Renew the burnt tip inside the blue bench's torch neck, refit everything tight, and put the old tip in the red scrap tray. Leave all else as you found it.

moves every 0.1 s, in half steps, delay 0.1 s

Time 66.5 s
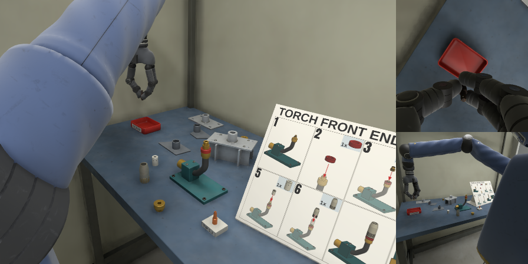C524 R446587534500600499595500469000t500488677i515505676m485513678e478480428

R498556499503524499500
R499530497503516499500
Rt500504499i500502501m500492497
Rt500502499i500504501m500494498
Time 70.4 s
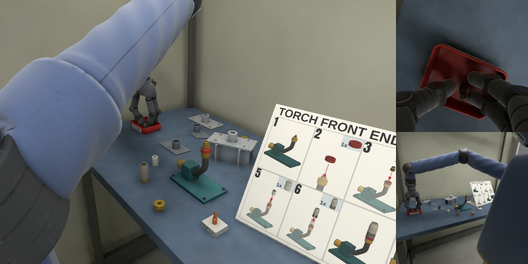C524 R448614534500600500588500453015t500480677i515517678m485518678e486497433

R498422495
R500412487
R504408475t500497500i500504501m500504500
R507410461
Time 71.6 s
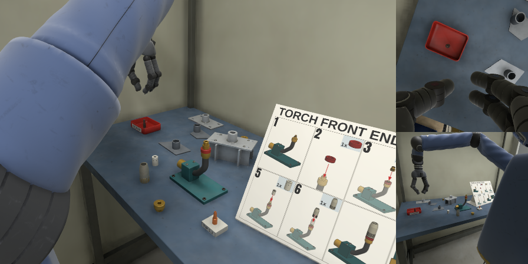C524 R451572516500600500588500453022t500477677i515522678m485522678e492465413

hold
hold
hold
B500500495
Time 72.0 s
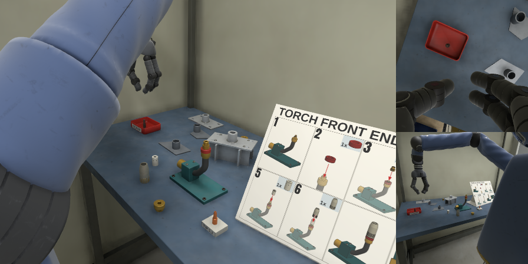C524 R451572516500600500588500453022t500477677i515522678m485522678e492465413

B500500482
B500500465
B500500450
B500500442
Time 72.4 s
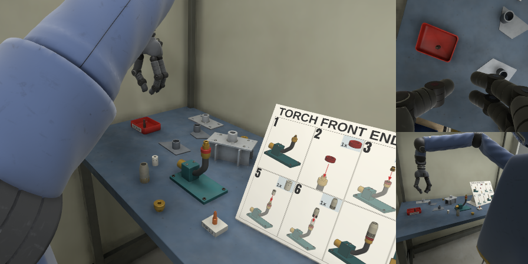C524 R464572511501600499584499446022t500477677i515522678m485522678e499465404

B500500442
B500500451
B500500464
B500500482
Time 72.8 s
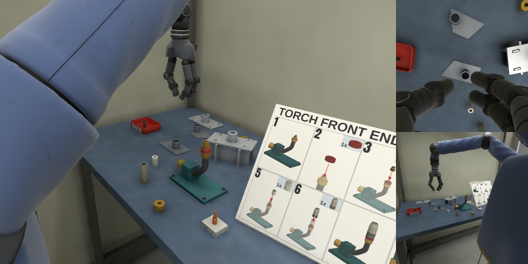C524 R489572498500600500576500435022t500477677i515522678m485522678e507465390

hold
hold
hold
hold
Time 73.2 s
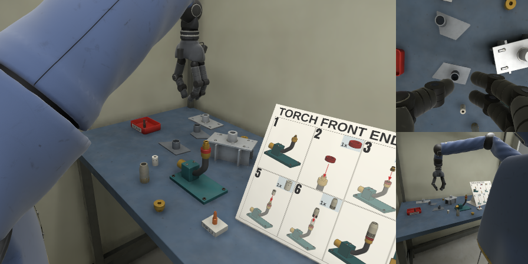C524 R494572496500600500574500432022t500477677i515522678m485522678e508465386

R501498476
R505498453500498500500
R508496429
R507496413501498498500
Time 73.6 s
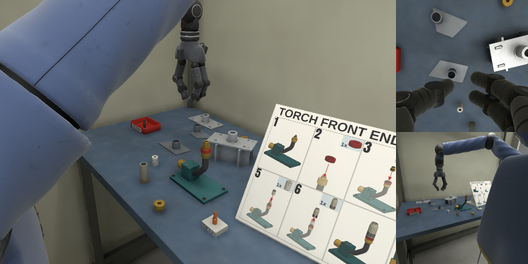C524 R494573491500600500574499433022t500477677i515522678m485522678e512464382

R511496402
R512496396498498499500
R511498397498496499500
R510498399
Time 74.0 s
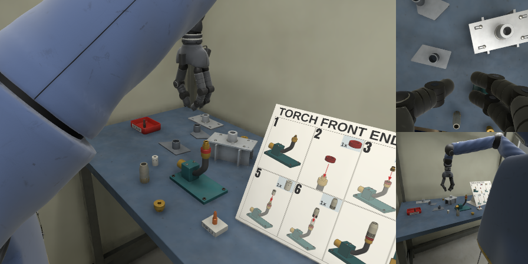C524 R497572471502600501575499434022t500477677i515522678m485522678e524460366

R509498396498498499500
R511498397496496498500e536488419
R512498396e531488419
R511498397498496499500e530490417
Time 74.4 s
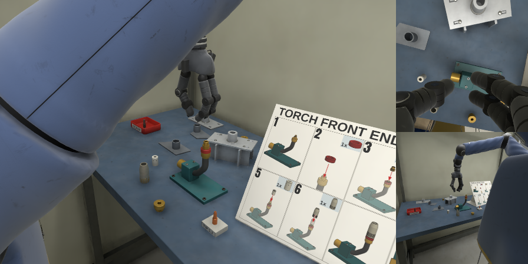C524 R501572449503600501577498436022t500477677i515522678m485522678e534457347

R510498399498496499500e529494416
R510498399e524496416
R509498401496498500500
R509498401496496498500
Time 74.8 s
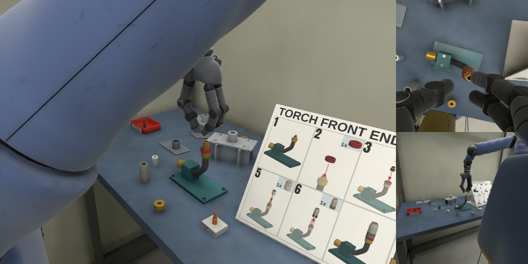C524 R504573426504600501578497438022t500477677i515522678m485522678e540455328

R510502399
R510508399498498499500e519508408
R509524405498496499500e521514418
R506542415e525526436
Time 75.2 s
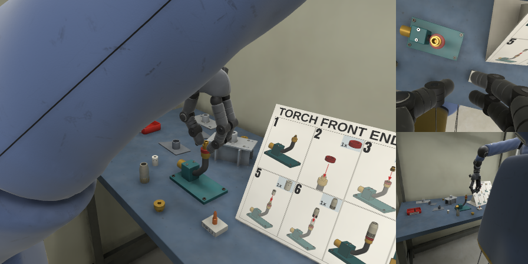C524 R507574404505600501579496439022t500477677i515522678m485522678e545455308

R507566436496498498500e534540466
R504582454496498498500e536546492
R500586475498498499500e535548514
R497580489498498499500e532546526
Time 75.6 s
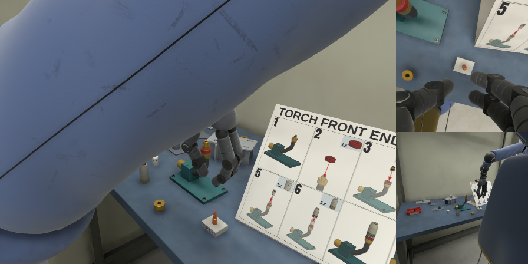C524 R509587390506600500581495441022t500477677i515522678m485522678e551462300

R496562498e524538526
R497542501501498498500
R496520500
R496506498
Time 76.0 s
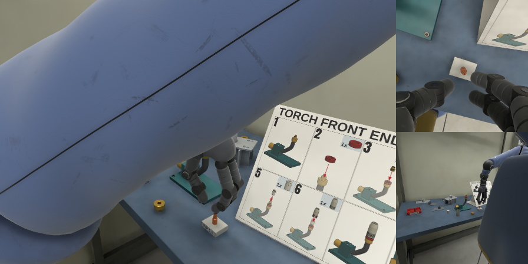C524 R510602388507600499582494442022t500477677i515522678m485522678e556470305

hold
hold
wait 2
R496498503
hold
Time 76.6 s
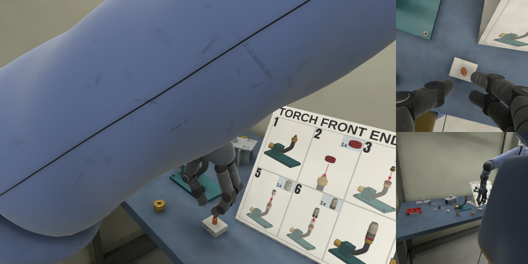C524 R510603388507600500582494443022t500477677i515522678m485522678e556471306

hold
hold
R500508500
R504520497
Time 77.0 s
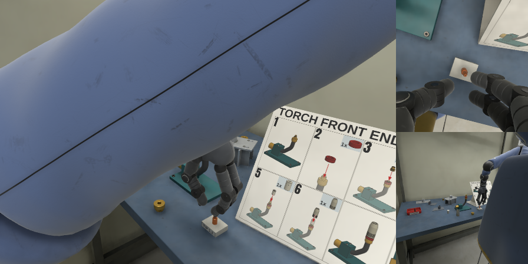C524 R509603388507600500582494443022t500477677i515522678m485522678e556471306

R505532498
R505534498
R501530498
R498520499e505512507
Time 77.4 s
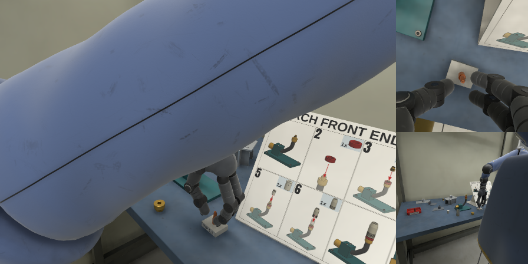C524 R511610388507600499582494443022t500477677i515522678m485522678e559475308

R496508500e502504505
hold
R497498501
Rt500506499i500496500m500495499
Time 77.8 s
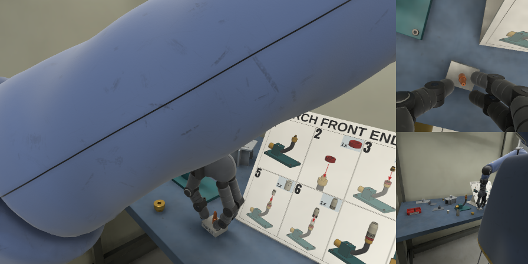C524 R511612388507600500582494443022t500477677i515522678m485522678e560476310

hold
Rt500506500i500495500m500495500
Rt500505500i500495500m500496500
Rt500505500i500495500m500496500
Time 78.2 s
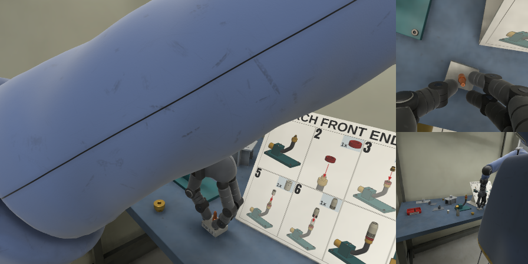C524 R511612388507600500582494443012t500483677i515517678m485517678e560477309

Rt500505500i500495500m500495500
Rt500505500i500495500m500495500
Rt500505500i500495500m500496500
Rt500500499i500499500m500495500
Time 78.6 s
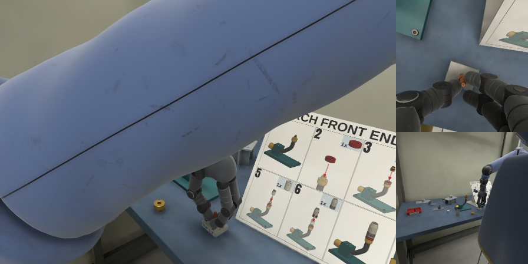C524 R511612388507600500582494443001t500488677i515512678m485512678e560477309

Rt500501499i500499499m500499500
Rt500505498i500496498m500498499
Rt500508497i500494498m500497498
Rt500509496i500493497m500496497
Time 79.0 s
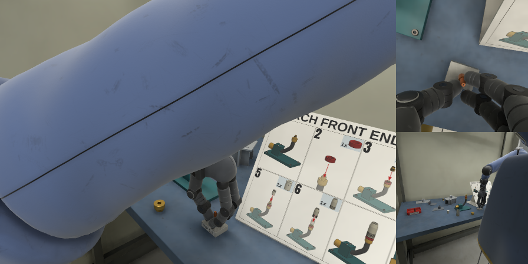C524 R511612388507600500582494443000t500490676i515512678m485509677e560477309

R497496501t500507497i500492497
R497488501i500491497m500498499
R497478501
R497466501
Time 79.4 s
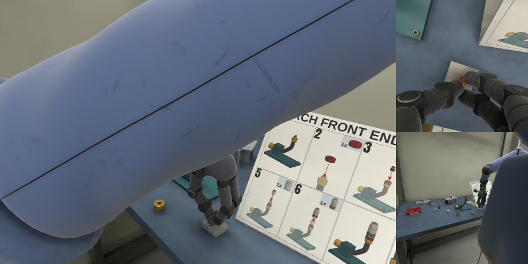C524 R511611388507600500582494443000t500491676i515512678m485506676e559476309

R497454501498498499500
R497434501498492499500
R497418501500484500500e472456454
R499408506499474502500e467452451
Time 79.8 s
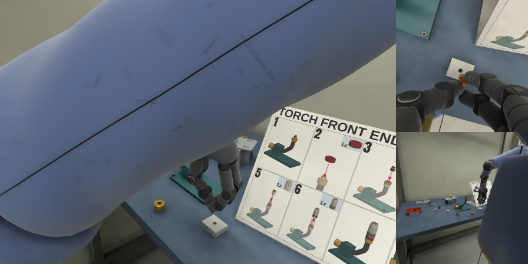C524 R511599388507600500584494446000t500491676i515512678m485506676e556470305

R499404515499466502500e467454460
R497410532499462502500e469458481
R493420551497458501500
R491438572498454499500
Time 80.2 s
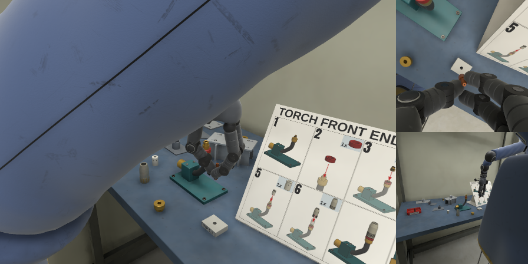C524 R511580392506600502595495469000t500491676i515512678m485506676e549460297

R488456587500452500500
R487476593500454500500e482488568
R487490593500456500500e484492573
R487498584502458501500e488498566
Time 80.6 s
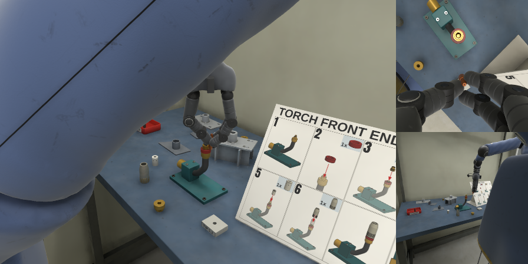C524 R509572411505600503600494504000t500491676i515512678m485506676e543454309

R490500570503460499500
R495504547503466499500
R496506529503472499500
R497504514503484499500
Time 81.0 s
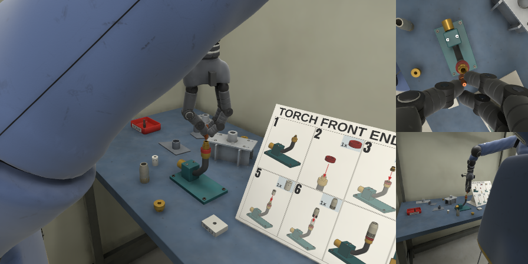C524 R507573424504600504595495531000t500491676i515512678m485506676e540453321

hold
hold
hold
R497500501502500496500
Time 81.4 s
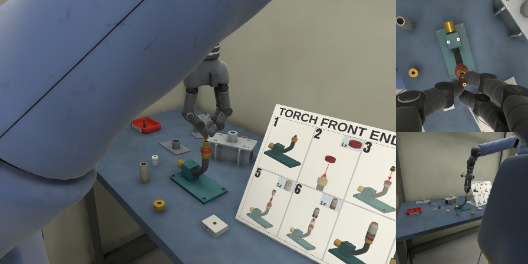C524 R507573425504600505593494535000t500491676i515512678m485506676e541454322

R497504501503500495500
R496504500i500491496
R497504501
R497504501
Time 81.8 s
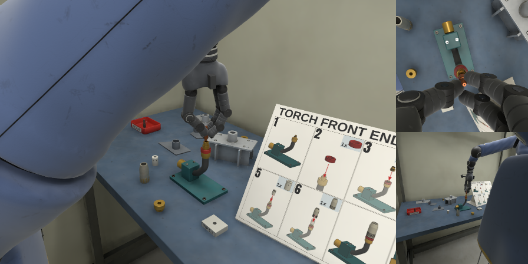C524 R507574425507600507593492535000t500491676i515512678m485506676e540453322

R497506501
R497504501
R497498501
hold
hold
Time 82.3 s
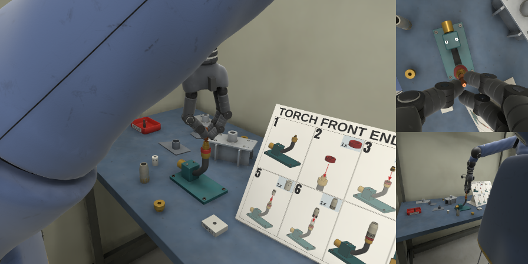C524 R507575425507600507593492535000t500491676i515512678m485506676e541454323

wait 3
R497490501
R497486501
R497486501
hold
hold
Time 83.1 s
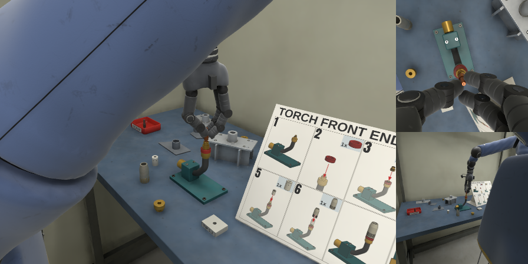C524 R507574425506600507593492535000t500491676i515512678m485506676e541454322

hold
R497496501492500507500t500505498i500490496
R499494502486500513500
R498496504490500511500
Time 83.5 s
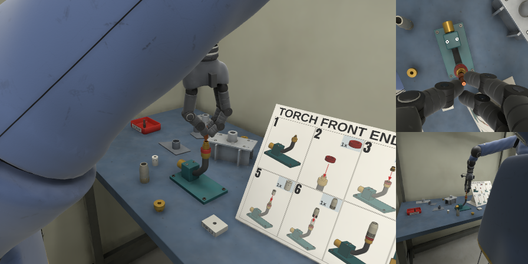C524 R507573425505600505593494535000t500491676i515512678m485506676e540454323

hold
hold
hold
hold
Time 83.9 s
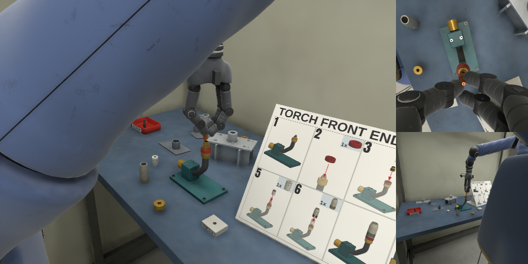C524 R507573425500600500594500535000t500491676i515512678m485506676e541455324

hold
R498502499503500495500
R499504497507500490500
R499504497506500492500
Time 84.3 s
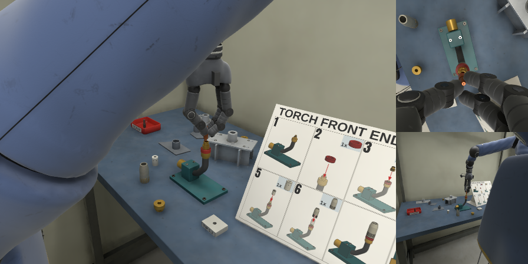C524 R508574425502600502594497535000t500491676i515512678m485506676e541454324

R498504499
R497506501
R497506501
R498496499
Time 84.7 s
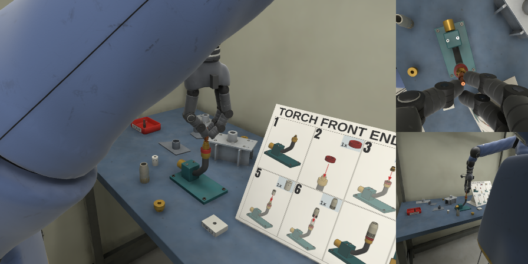C524 R508575425504600504593494535000t500491676i515511678m485506676e541454323

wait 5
R496496498
R496494498
hold
hold
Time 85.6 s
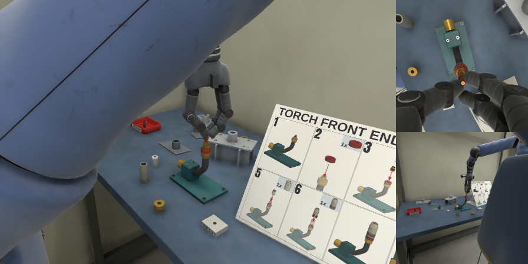C524 R508574425504600504593494535000t500491676i515511678m485506676e541454323

R496498500500516500500
R494500499500534500500
R492502503500560500500
R491500504500584500500e506514519
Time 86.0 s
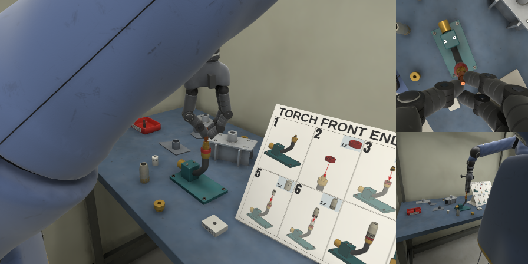C524 R507574424505600503598495518000t500491676i515511678m485506676e541455324

R491500504499596502500e508514520
R491498504499598502500
R493498505500598500500
R492500507500598500500
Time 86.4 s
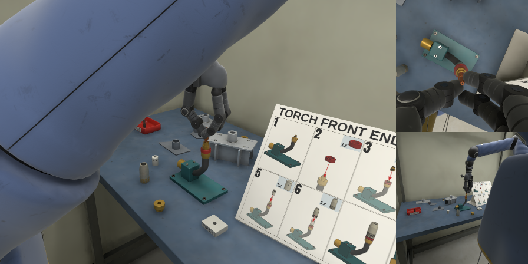C524 R506575425504600499587496451000t500491676i515511678m485506676e543458327

R494498508502600501500e514524512
R497500510502598501500e514524507
R498498508502598501500e517526507
R500498509502598501500e520528506
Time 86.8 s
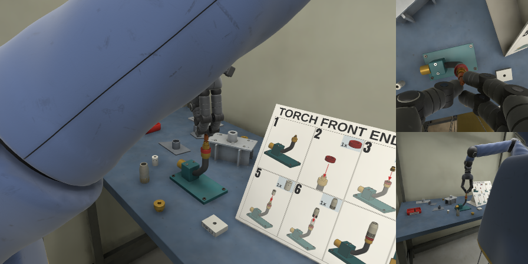C524 R505575426502600498531498405000t500490676i515510678m485506676e546462330

R502500510503596499500e519526503
R503500508503598499500e517526502
R503498506503596499500
R506498506501596498500
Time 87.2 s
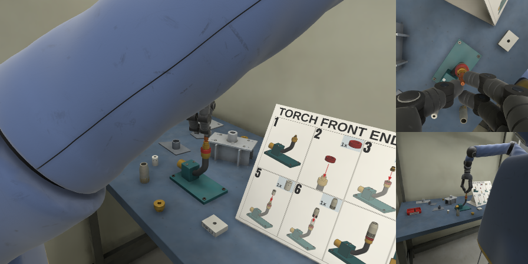C524 R505575428500600499460499408000t500491676i515511678m485506676e549468331

R506498506501594498500e512518502
R507500504501592498500e493488496
R506500501501596498500e490484493
R507498499501598498500
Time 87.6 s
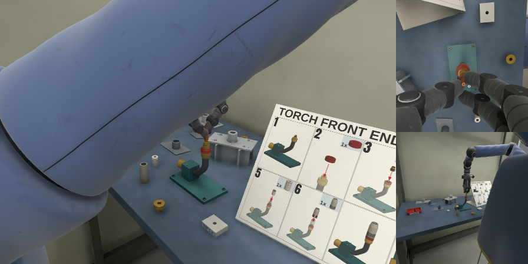C524 R506575429500600500410500456000t500491676i515512678m485506676e550469331

R508498497501598498500
R508500497500594500500e512516499
R506500497498594499500e494488494
R505498496499592497500e491482491
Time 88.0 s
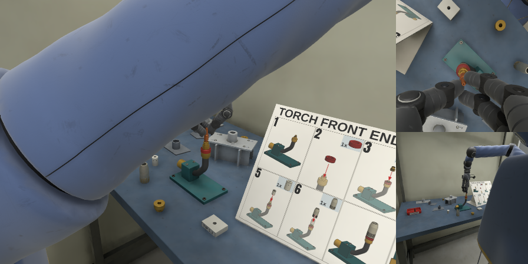C524 R508575429499600500404500527000t500492676i515512678m485506676e552471331

R503498495501590498500
R504498493501592498500e514516491
R504500493500590500500e510512494
R499500493498588499500e493486492
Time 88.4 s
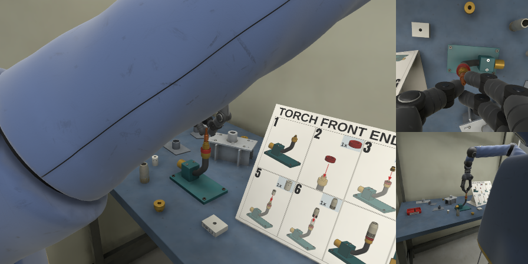C524 R509575428500600500442500581000t500492676i515512678m485506676e552470329

R499498493499588497500e491484491
R497498492499588497500
R497500492501592498500e514516494
R497500492501594498500t500504499
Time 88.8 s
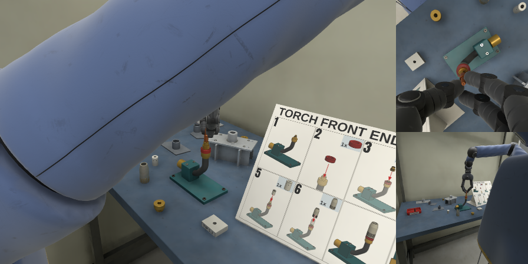C524 R509575427500600499505501600000t500492676i515512678m485506676e551469328

R495498493500580500500t500502499i500495498e503504495
R496498495500558500500t500500499i500501500m500501500e489482492
R497498496500532500500t500498500i500502500m500502500e488480493
R496498498t500497500i500503500m500503500
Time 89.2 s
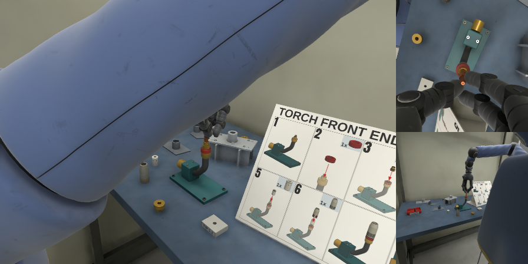C524 R509575425500600500555500584000t500491676i515513678m485506676e551469327

Rt500496500i500503500m500505500
Rt500492500i500506500m500507501
Rm500508502
Rt500495501i500502500
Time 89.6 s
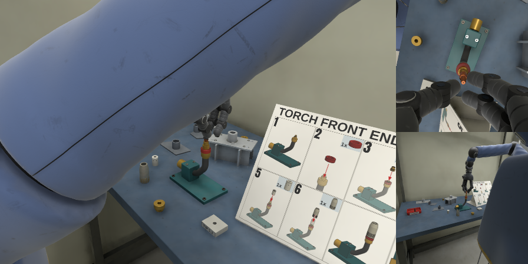C524 R509575425500600500556500583008t500485676i515518678m485512676e551468326

Rt500497501m500505502
R495498502m500503501
Rt500499500i500499500
hold
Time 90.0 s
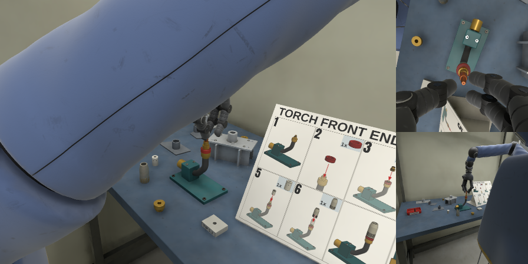C524 R509575425500600500556500583015t500481677i515519678m485517678e550468326

hold
R498500504500460500500
R496504507500422500500e490488506
R498504508500404500500e486482506
R498502508500402500500e486484504
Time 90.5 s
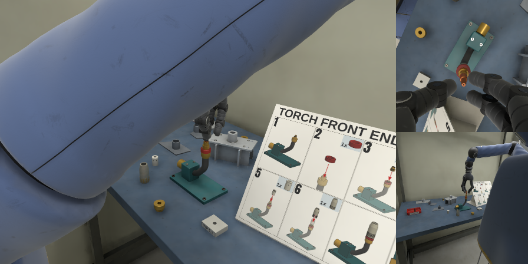C524 R509576426500600500531500595015t500480677i515518678m485518678e549466327

R496504507500402500500e488486505
R497504505500402500500e488486505
R496504507500402500500
R494504506500402500500e486486504
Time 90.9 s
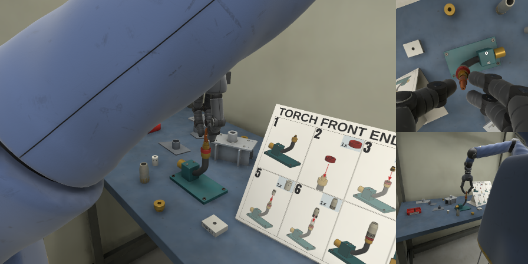C524 R509577428500600499459500591015t500480677i515518678m485518678e546462328

R493504505500402500500e485484503
R492502503500402500500e485484503
R491500504499402502500
R492498503499402502500e484480501
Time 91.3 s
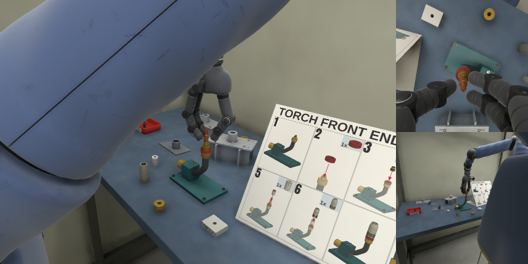C524 R508578428500600500408501540015t500480677i515518678m485518678e542458329

R491498500500402500500
R489496499502400501500e481478497
R489498499500400500500e480480499
R492498498500402500500e480480499
